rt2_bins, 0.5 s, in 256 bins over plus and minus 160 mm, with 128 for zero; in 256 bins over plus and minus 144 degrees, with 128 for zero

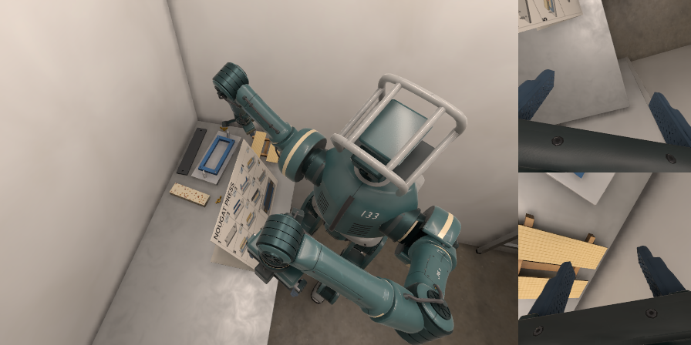R -79 -594 118, -39 -24 -89, -26 -90 35, 73. L 416 -28 455, 0 0 -100, 0 100 0, 110. Base. Camera 549 47 1073, -41 -37 -83, -67 74 0

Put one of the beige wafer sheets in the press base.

0 137 159 112 139 123 153 87 128 128 128 128 128 128 0 128 128 128
